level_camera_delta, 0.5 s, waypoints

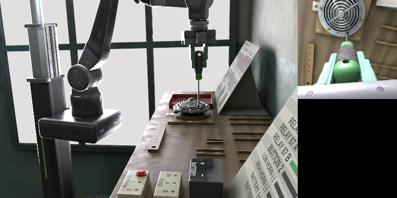R 171 159 1174, 0 100 0, 99 0 13, 31. Base. Camera 378, -1 23 97, 100 4 0

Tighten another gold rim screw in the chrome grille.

R497504502500602500490 B500500500
